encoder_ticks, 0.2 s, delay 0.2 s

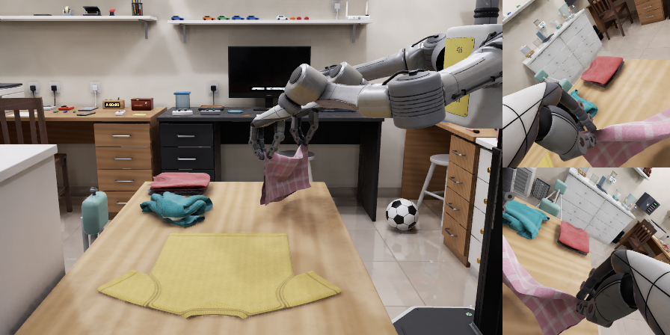R joints 67 36 -76 128 37 -111 118, 559 -52 935, 5 0 -100, 93 -35 4, 0, tips 18 46 133, 25 61 135, 6 61 136, -11 55 131. L joints 60 55 -64 114 46 -63 53, 674 143 935, 3 -1 -100, -91 41 -3, 0, tips 18 -46 132, 25 -61 135, 6 -61 135, -11 -57 131. Torso joints 705. Base. Camera 679 1485 1222, 3 -97 -24, -100 -3 0
2810,2462,1181,3510,2466,780,3385,0,18,46,133,25,61,135,6,61,136,-11,55,131,2728,2671,1314,3347,2571,1335,2651,0,18,-46,132,25,-61,135,6,-61,135,-11,-57,131,705,0,0,2048

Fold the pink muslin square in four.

2920,2417,1081,3555,2622,730,3654,0,18,55,130,23,53,132,7,57,133,-11,55,131,2737,2694,1307,3330,2661,1416,2506,0,18,-54,129,24,-54,132,7,-57,133,-11,-57,131,705,0,0,2048
